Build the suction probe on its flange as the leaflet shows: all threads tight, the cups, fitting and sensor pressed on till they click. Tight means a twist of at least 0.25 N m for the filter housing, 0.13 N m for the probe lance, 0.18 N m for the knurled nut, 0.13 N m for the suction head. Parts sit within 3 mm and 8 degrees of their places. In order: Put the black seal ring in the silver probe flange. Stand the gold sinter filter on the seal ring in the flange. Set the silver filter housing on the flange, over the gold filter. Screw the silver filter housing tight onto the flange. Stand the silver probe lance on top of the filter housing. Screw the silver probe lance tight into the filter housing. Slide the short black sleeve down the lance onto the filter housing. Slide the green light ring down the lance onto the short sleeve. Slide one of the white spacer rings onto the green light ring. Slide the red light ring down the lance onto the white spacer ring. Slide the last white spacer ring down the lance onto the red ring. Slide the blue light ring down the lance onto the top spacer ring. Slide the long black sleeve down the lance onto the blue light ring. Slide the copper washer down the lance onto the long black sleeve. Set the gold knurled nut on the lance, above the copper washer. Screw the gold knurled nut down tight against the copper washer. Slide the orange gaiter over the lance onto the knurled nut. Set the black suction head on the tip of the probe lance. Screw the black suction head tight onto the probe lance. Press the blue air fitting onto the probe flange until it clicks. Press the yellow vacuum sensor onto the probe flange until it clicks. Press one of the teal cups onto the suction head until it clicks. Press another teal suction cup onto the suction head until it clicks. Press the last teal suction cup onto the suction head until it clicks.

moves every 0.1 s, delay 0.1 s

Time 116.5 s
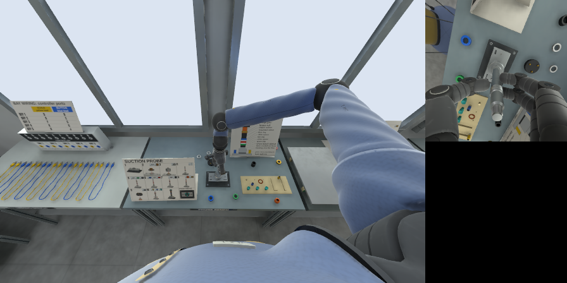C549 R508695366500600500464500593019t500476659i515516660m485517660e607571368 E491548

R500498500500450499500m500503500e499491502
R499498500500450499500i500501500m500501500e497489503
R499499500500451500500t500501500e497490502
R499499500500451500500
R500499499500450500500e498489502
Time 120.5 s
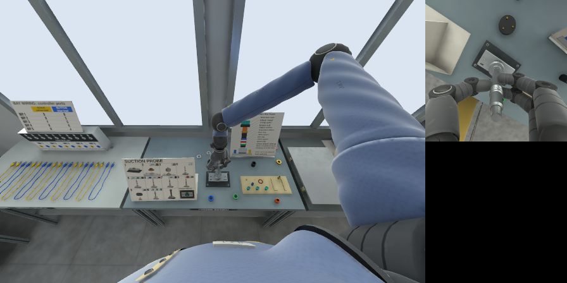C549 R507695367500600500595500533008t500482658i515511660m485512660e594546374 E491548

R498499500500551500500i500489495
R499499500500551500500e509513498
R499499500500550500500
R498499501500550500500
R499499501500550500500e510515496
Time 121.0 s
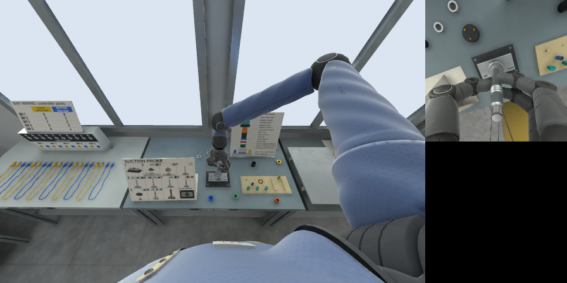C549 R507695367500600500588499452007t500482658i515511660m485512661e598552373 E491548

R499499501501550500500
R499499501501550500500e511513496
R499499501501550501500e509510496
R499499501500550501500
R500499501500551500500
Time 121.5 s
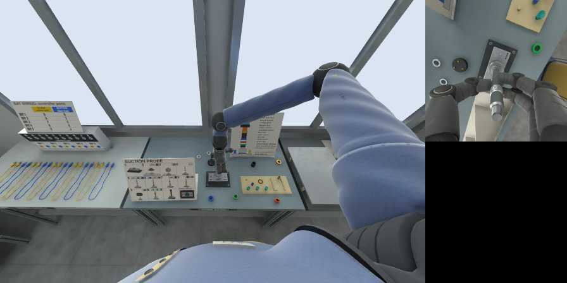C549 R507695367500600500516500401007t500482658i515511660m485512661e601558372 E491548

R500499501500551500500
R500499501501549500500e503503498
R500499501501546500500
R500499501501545500500e503503498
R500499500500547500500
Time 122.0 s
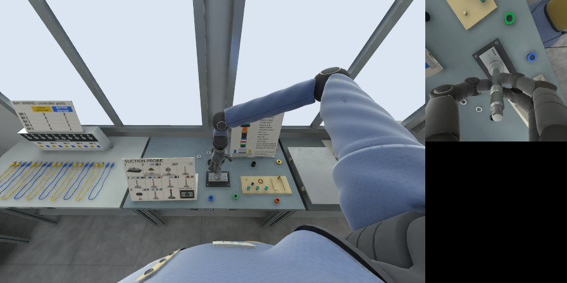C549 R508695367500600499434499425007t500482658i515511660m485513661e604562370 E491548

R500499500500549499500
R500499500500547499500e506510497
R500499500501542499500
R500499500501537500500
R500499500500536500500
